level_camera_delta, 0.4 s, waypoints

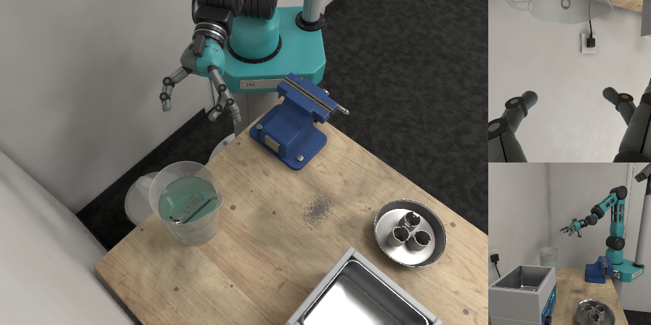R -113 566 412, -24 31 -92, 97 1 -25, 70, tips 0 -43 120, 19 84 111, 0 42 122, -19 85 110. Camera 861, -3 88 47, 100 3 0

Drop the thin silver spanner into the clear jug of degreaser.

R501498503500500500501t500499500i500502498m500500500r500502499
